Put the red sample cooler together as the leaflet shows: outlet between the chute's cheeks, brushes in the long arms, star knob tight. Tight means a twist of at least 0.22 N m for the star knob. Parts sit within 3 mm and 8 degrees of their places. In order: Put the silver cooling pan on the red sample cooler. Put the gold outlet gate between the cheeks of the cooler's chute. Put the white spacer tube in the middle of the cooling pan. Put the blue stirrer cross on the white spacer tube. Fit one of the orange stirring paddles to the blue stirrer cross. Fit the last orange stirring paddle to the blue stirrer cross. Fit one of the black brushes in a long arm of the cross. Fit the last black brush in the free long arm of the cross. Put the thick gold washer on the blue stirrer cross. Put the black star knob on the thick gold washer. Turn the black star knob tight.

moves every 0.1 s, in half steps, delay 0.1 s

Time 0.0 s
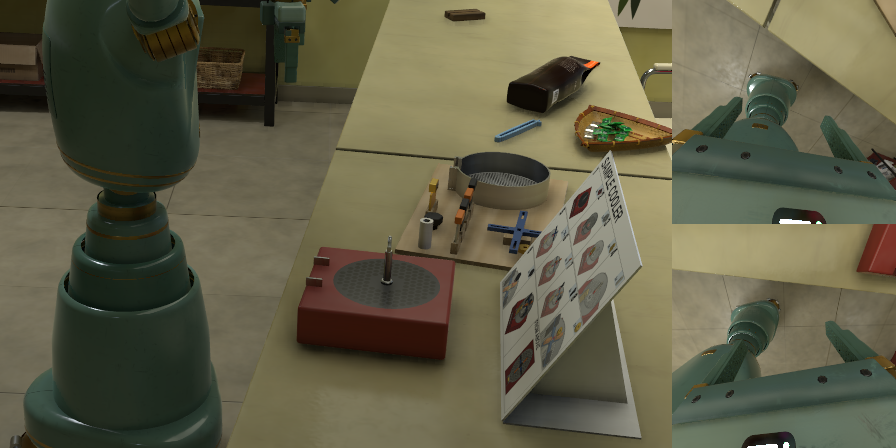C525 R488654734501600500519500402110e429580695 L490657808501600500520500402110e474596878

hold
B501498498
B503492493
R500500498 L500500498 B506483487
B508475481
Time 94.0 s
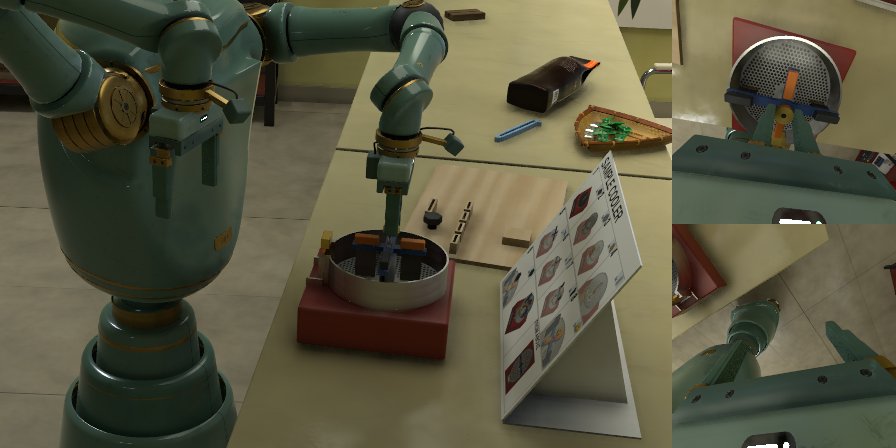C525 R462654587500600500461500408110e391580589 L533687642501600500485500401025e544625714

hold
hold
L498504502
L500510500
L500510500
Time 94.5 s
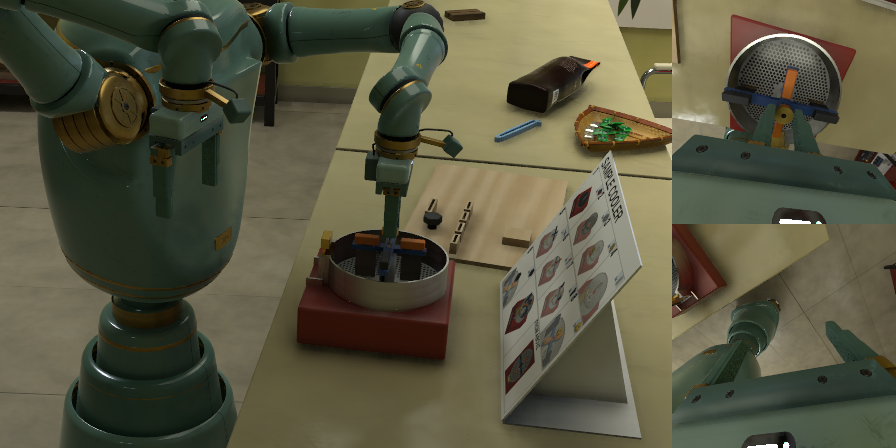C525 R462654587501600500461500408110e391580589 L533688642501600500485500401025e544625713

L500508500
hold
L498502500
hold
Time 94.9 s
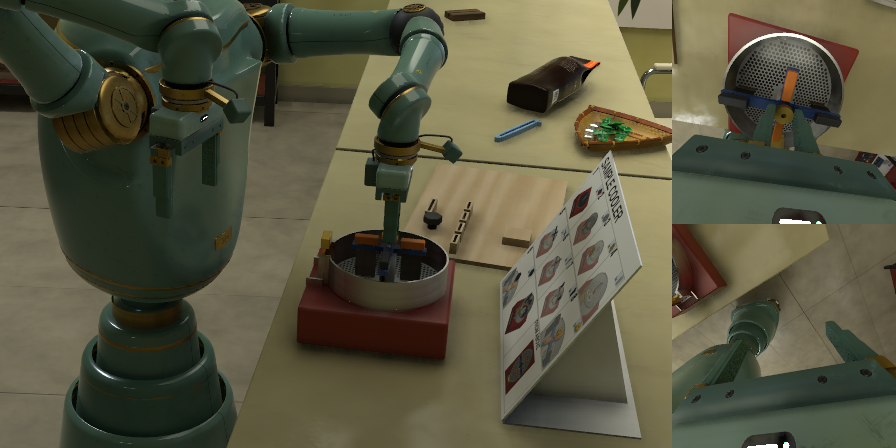C525 R462654587501600500461500408110e391580589 L533690642501600500485500401025e544627713

hold
L500506502
L500514502
L500516500
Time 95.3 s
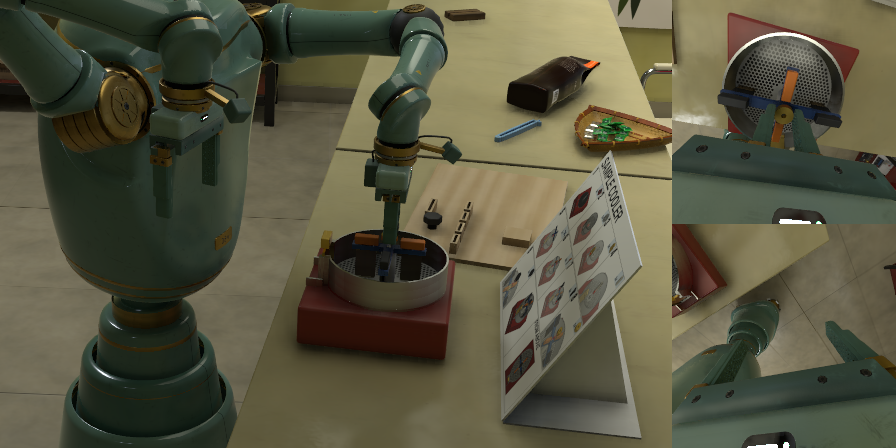C525 R462654587501600500461500408110e391580589 L533690642501600500485500401025e544627713

L500512500
hold
hold
hold
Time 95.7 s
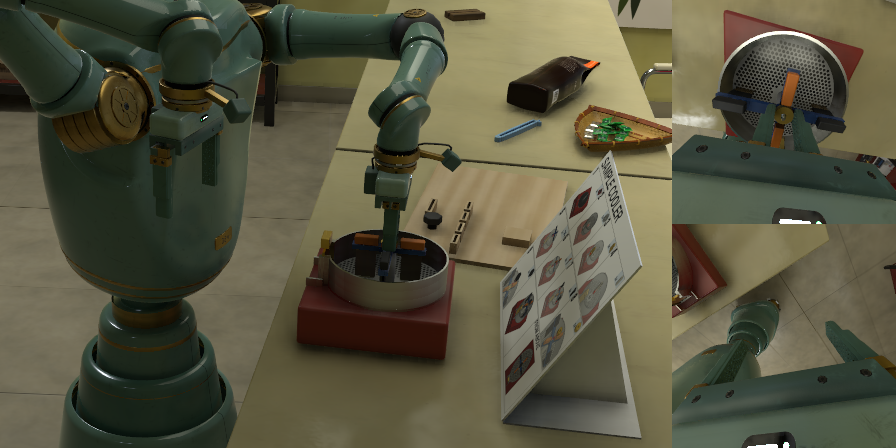C525 R462654587501600500461500408110e391580589 L533693642501600500485500401025e544629713

hold
L500502502500500500514
hold
hold
hold
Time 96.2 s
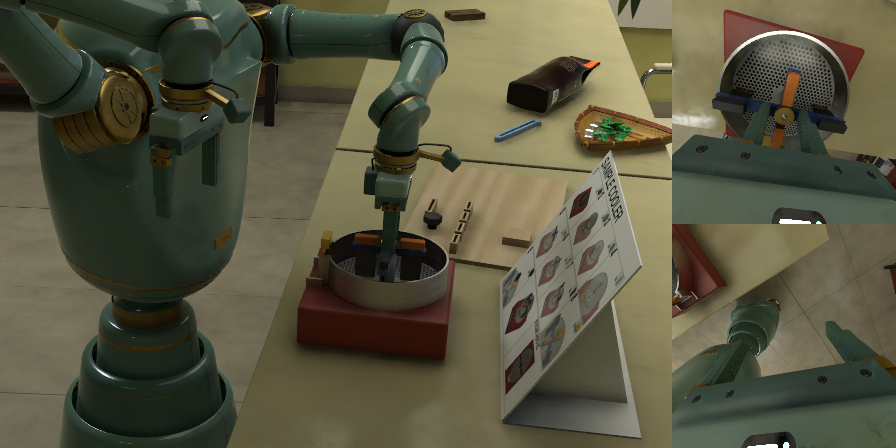C525 R462654587501600500461500408110e391580589 L533693642501600500485500401039e544629713

L500486502500502500500
L501464504500506500500
L507450523500514500500
L513446550500522500504
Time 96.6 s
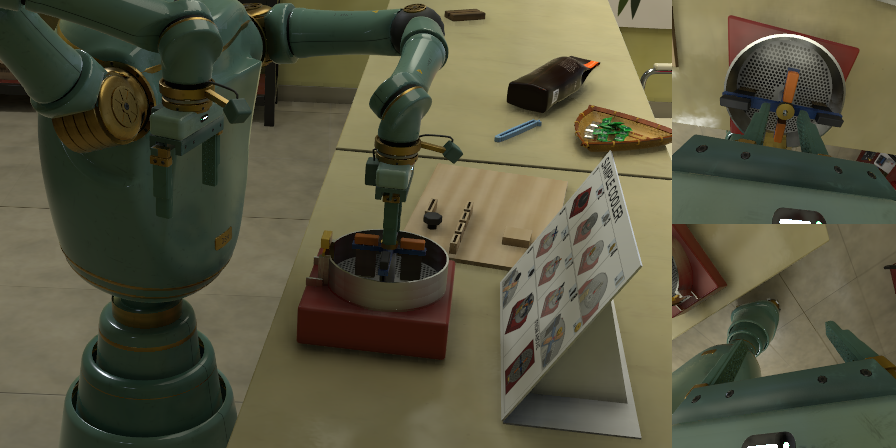C525 R462654587501600500461500408110e391580589 L533690643501600500483500401039e544627714

L522458574500530500503e518492573
L526482587502534500500
L526502587502536500500
L525512582502536500500
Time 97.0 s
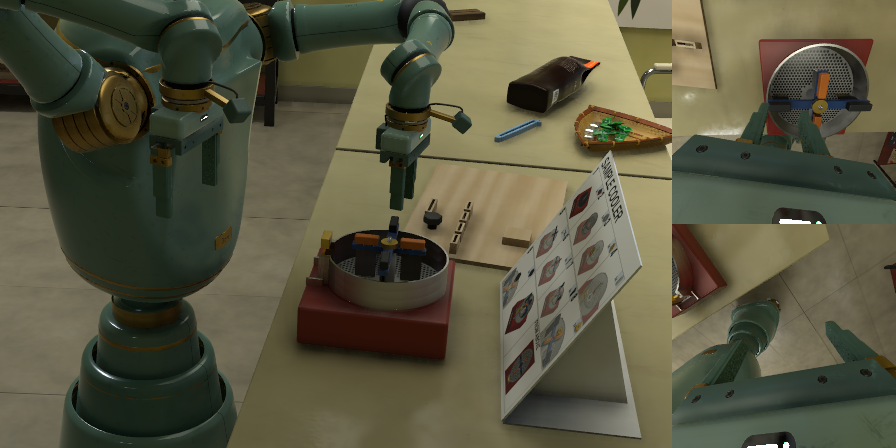C525 R462654587501600500461500408110e391580589 L538681657501600499463500407042e547624729

L523518578502536500500
L522522574502536500505
L520522572502536502500
L520522572502536500500
